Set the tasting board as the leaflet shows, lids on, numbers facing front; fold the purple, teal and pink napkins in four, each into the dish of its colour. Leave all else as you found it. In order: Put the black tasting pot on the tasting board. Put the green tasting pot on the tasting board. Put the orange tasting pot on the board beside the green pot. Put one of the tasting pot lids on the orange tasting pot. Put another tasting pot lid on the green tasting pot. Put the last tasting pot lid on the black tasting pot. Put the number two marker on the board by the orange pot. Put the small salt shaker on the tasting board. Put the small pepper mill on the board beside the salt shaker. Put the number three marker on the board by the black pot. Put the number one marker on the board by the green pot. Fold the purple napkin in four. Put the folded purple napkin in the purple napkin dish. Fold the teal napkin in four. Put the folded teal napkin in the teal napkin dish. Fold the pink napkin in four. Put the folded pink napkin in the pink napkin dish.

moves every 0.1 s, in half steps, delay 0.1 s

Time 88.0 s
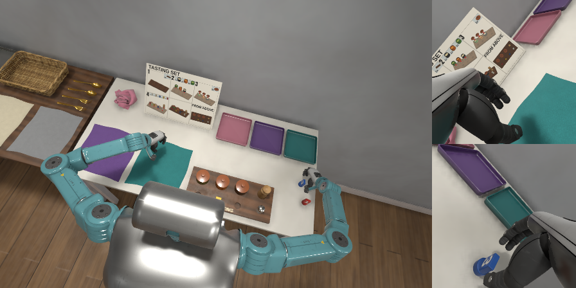C563 R645792347500600500511500599051t515514625i521580625m504580625e621714262 L452767375500600501451501413041t515481624i521426625m504425625e374719322

R500524500t500505500i500496500m500498500
R501512498t500501500i500499500m499500500
Rt500505500i500497500m500498500
Rt500499500i500500499
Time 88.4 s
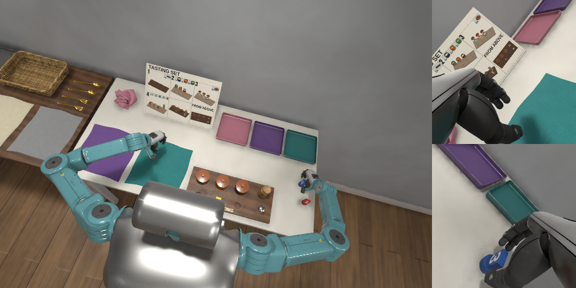C563 R645797347500600500515500599046t515517625i521577626m504579625e621717263 L452767375500600501451501413041t515481624i521426625m504425625e374719322

Rt500502500i500497500m500497500
Rt500505500i500495500m500495500
Ri500496500
Rt500505500i500495500m500495500
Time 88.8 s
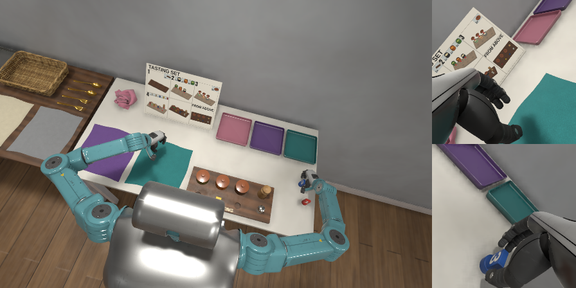C563 R645797347500600500514500599040t515520625i521574625m504575625e621717263 L452767375500600501451501413041t515481624i521426625m504425625e374719322

Rt500505500i500495500m500495500
Rt500505499m500495500
Rt500505500i500495500m500495500
Rt500505500i500495500m500495500
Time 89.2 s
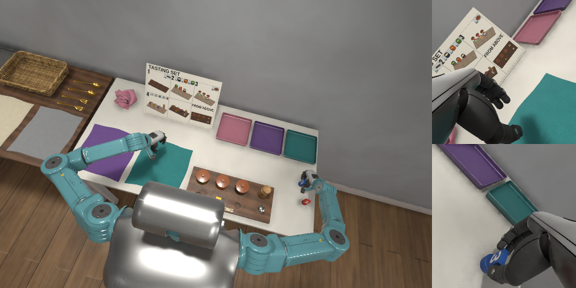C563 R645797347500600500514500599028t515526624i521568625m504569625e621717263 L452767375500600501451501413041t515481624i521426625m504425625e374719322

Ri500495500m500495500
Rt500499500i500501500m500498500
Rt500505498i500498499m500500499
Rt501510497i500495498m500499499
Rt501511497i500493498
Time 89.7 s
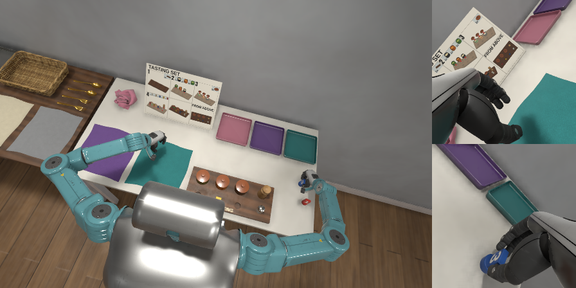C563 R645797347500600500514500599026t515526625i521567626m504566625e621717263 L452767375500600501451501413041t515481624i521426625m504425625e374719322

Rm500497499
hold
hold
R500490500t500506499i499495499m500498499
R500478500
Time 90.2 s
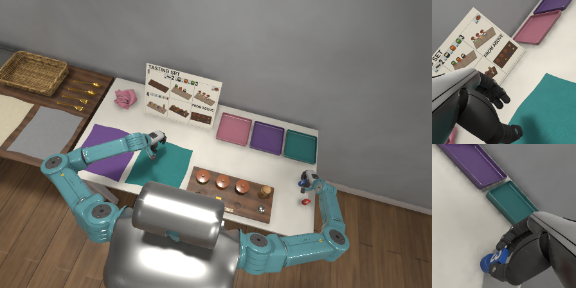C563 R645797347500600500514500599023t516528624i522566625m504566625e621717263 L452767375500600501451501413041t515481624i521426625m504425625e374719322

R499458502
R493440500i500496499
R473428503500492500500
R451426504500482500500
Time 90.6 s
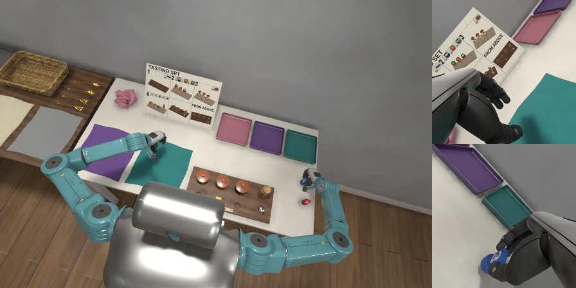C563 R644789347500600500514500599024t515527624i521566625m504566625e622713260 L452767375500600501451500413041t515481624i521426625m504425625e374719322

R429444507500472500500
R413466506499466502500t501507499i499495499
R407480508499464502500t501508498i499494499
R407482508500464500500t501509498m500497500
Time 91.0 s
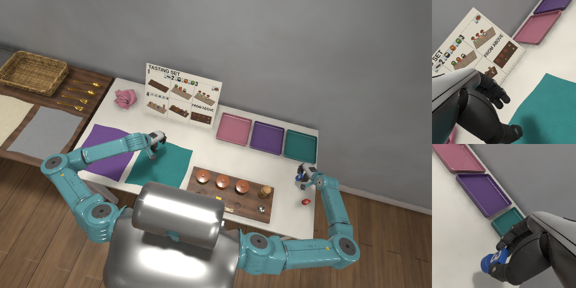C563 R630777348500600500496500600024t515528624i521566625m504566625e623708256 L452767375500600501451501413041t515481624i521426625m504425625e374719322

R407482508500464500500
R409482509499462502500
R409482509499462502500e499500518
R407482508501464503500
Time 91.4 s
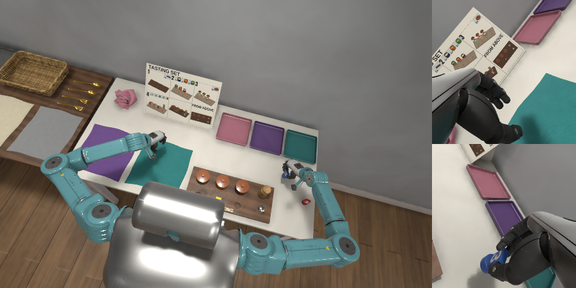C563 R611773349501600500470500595023t515528624i521566626m504566625e623708258 L452767375500600501451501413041t515481624i521426625m504425625e374719322

R409482509499464502500
R408484506499464502500
R411484501500464500500
R415486491500464500500
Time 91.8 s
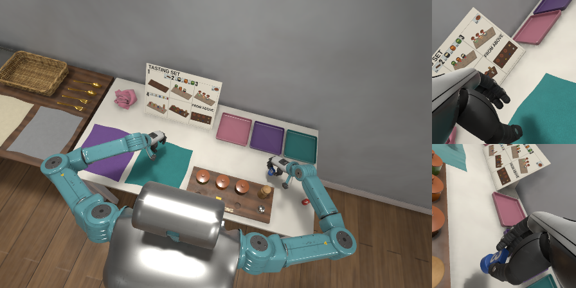C563 R592769351500600500446500584023t515528624i521566626m504566625e622710263 L452767375500600501451500413041t515481624i521426625m504425625e374719322

R419490475500462500500
R426494461499464502500
R433500444499464502500
R440506429499464502500
